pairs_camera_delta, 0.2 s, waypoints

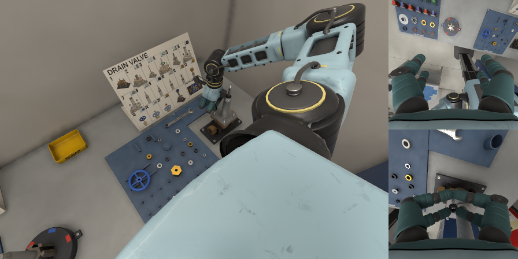R 73 -96 771, 0 53 85, 57 -69 44, 0, tips 19 -6 108, 19 7 108, -19 12 108, -19 -12 108. L -417 88 46, 0 53 85, 61 -67 42, 100, tips 19 58 131, 19 -58 131, -19 -58 131, -19 58 131. Base. Head -52 58. Camera 727, 0 -53 -85

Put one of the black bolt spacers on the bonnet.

R: position x=-1 y=+6 z=+10 thumb thumb_x=+0 thumb_y=+0 thumb_z=-1 index index_x=+0 index_y=-1 index_z=-1 middle middle_x=+0 middle_y=-2 middle_z=-1 ring ring_x=+0 ring_y=+2 ring_z=-1 | L: position x=+0 y=+0 z=+0 grip=-1 thumb thumb_x=+0 thumb_y=+0 thumb_z=+0 index index_x=+0 index_y=+0 index_z=+0 middle middle_x=+0 middle_y=+0 middle_z=+0 ring ring_x=+0 ring_y=+0 ring_z=+0 | base forward=+0 left=+0 turn_left=+0.0
